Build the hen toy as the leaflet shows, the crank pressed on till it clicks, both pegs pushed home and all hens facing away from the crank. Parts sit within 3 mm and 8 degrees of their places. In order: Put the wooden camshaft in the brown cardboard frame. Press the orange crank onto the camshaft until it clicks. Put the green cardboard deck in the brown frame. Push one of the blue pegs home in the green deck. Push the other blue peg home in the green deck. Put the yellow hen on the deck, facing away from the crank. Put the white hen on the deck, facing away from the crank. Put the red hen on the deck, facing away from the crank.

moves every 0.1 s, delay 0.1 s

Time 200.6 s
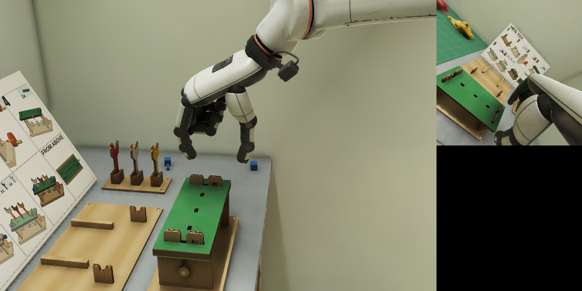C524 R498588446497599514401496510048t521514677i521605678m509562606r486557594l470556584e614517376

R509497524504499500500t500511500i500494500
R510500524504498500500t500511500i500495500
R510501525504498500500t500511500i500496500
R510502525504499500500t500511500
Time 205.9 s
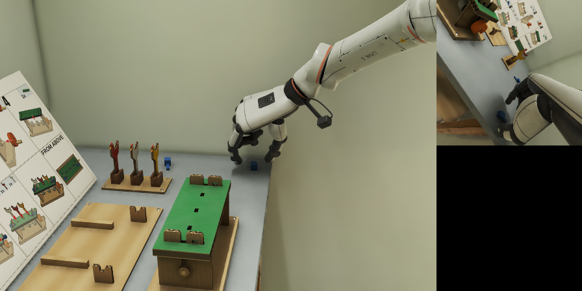C524 R521622509494593537400495496032t521530677i529604678m503561605r486557594l470555585e596520405

R501502499
R501502499t500503500i499501500m500501500
R500502499t500508500i499495500
R500502500t500512500i499491500
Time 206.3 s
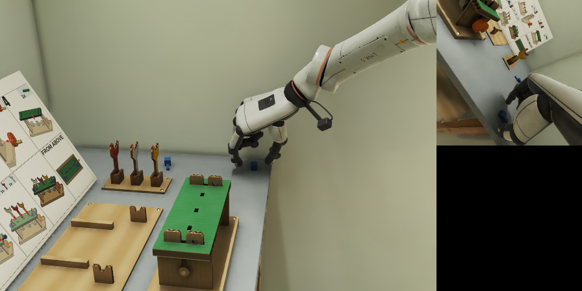C524 R521623509494593537400495496031t521530677i528604678m503561605r486557594l470555585e596520405

R501502499
R501502499t500503500i499490499
R501502499t500499500i499497499
R500503500t500504499i499496498m500501500r500500499l500501499
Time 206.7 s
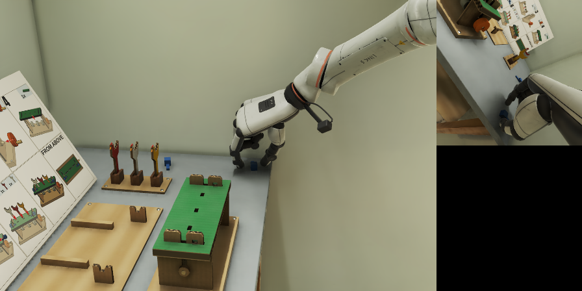C524 R521624509494593537400495496018t522541677i529599679m503561604r486557594l470555585e595520406

R500503500t500501500i499501500m500501502r501500500l501500500
R500502499t500501500i499495500r500500501
Ri499494500r500500501
Ri498493500m501501501
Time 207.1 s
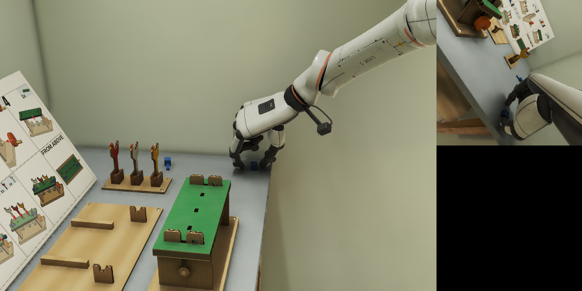C524 R521625509494593537400495496016t522542676i528598678m503561604r486557594l470555584e595520406

R500502499t500504499i497499499m502501501r500500499
Rt501511497i498492497m503501497r500500496l500501497
Rt502518495i499486495m503499495l501500496
Rt502516496i499486497m502500495r500500496l501501496
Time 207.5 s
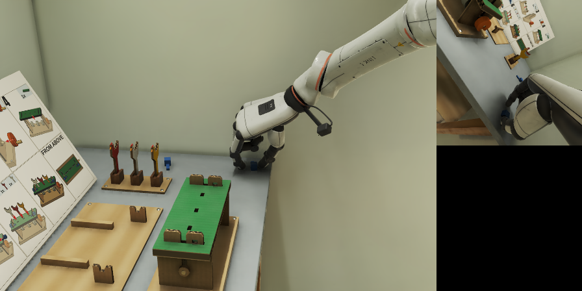C524 R521626509494593537400495496008t521548675i526594677m505561602r486557592l470556583e595520406

Rm502500495r500500496l501501496
Rt500501500i498499500m501500496r500500496
Rt500498501i498502500m501500496r500500496l500501497
Rt500499501i498501501m501500496r500501496l500501497
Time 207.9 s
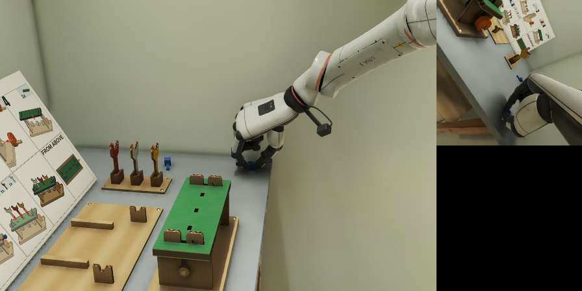C524 R521626509494593537400495496000t522554674i525588676m508560596r486557587l470557578e595520407

Rm501500496r500501496l500501497
Ri499499500m501501496r499501496l500501497
Rt500502500i499497499r499501497l500501497
Rm500502498r499501497
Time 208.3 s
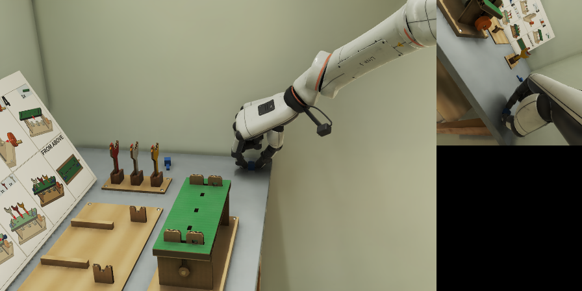C524 R521626509494593537400495496000t522554675i523589677m509561591r486558582l470558574e595520407

Ri500498500m500502499r500502498l500501498
Rt500502500i500498500m500502499
Rr500502499
Rt500503499i500497499r499502499
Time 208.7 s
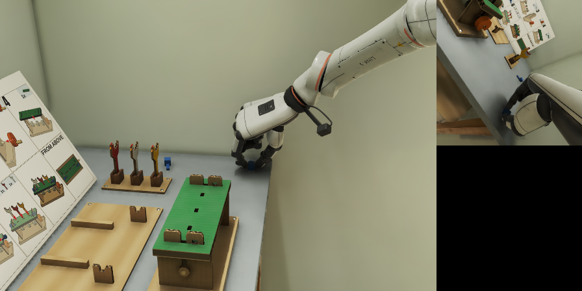C524 R521626509494593537400495496001t522554675i522589677m509563589r486560580l469559572e595520406

Rt501505499i501495499
Rt500503499i500497499
hold
Rt500503499i500495499
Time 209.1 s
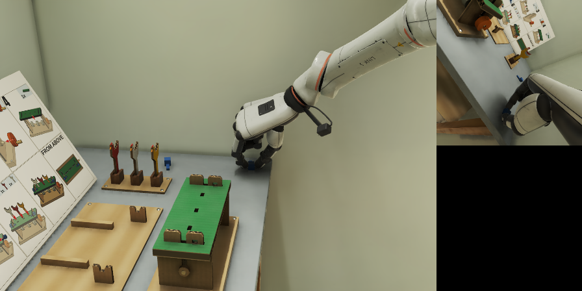C524 R521626509494593537400495496000t521555675i522589677m509564589r485561579l469559572e595520407

Ri501496499
hold
hold
hold
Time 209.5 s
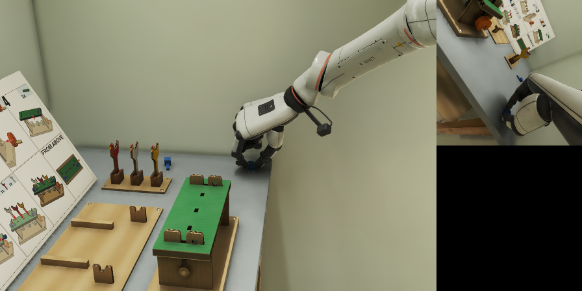C524 R521626509494593537400495496000t521555675i523589677m509564589r485561579l469559572e595520407

hold
R501494500
R501487500
R499480498
R497476494
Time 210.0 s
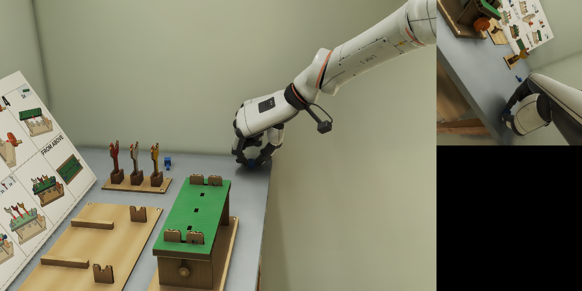C524 R521623509494593537400495496000t521555675i523589677m509564589r485561579l469559572e596520406

R492472487500501499500
R486469481500503499500
R483469478500503500500t501504499i500496499
R484470478499502500500t501506499i500494499
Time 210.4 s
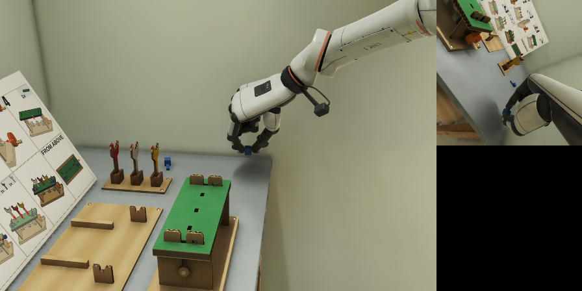C524 R518612504495593537400496498000t521555675i523589677m509564589r485561579l469559572e598518399

R485470478499502500500t501504499i500496499
R486472477500502500500t501506498i501494498
R485475475500502500500t501507498i501492498
R484478473499502500500t501509497i502490498
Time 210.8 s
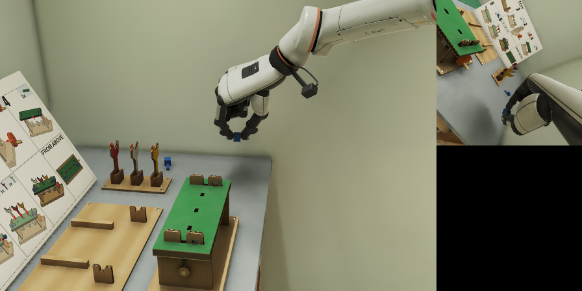C524 R511599495497593537400496502000t521556675i522589677m509564589r485561579l469559572e601517390

R484481470499502500500t501511496i502488497
R485483467500502500500t501512495i502487496
R485488465500502500500
R486493464t501513496i501486496
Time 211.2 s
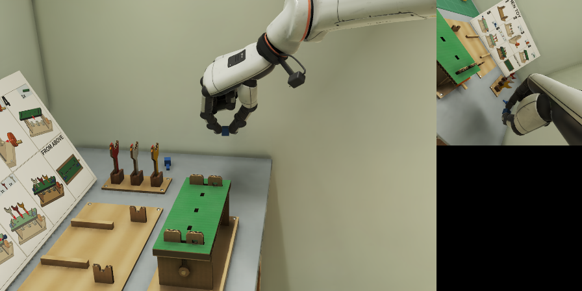C524 R504591482498593537400496506000t521556675i523588677m509564589r485561579l469559572e605516383

R486495462499501501500
R487496462499501501500
R487497462499501500500
R487499462499502500500
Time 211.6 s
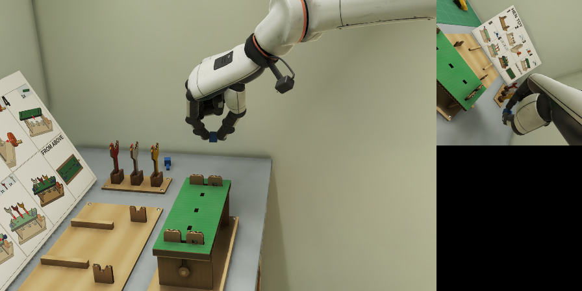C524 R498588466499593537400495508000t521556675i522588677m509564589r485561579l469559572e611516378

R485498462
R485498463499501500500
R487499463499501500500
R489500463499501500500
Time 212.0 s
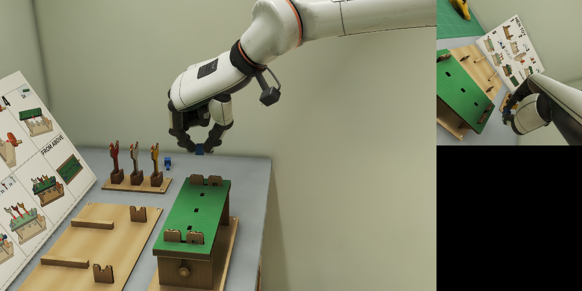C524 R492588449500593537401496510000t521556675i522588677m509564589r485561579l469559572e615517377

R491500462499501500500
R492499460499502500500
R494498460
R496499460
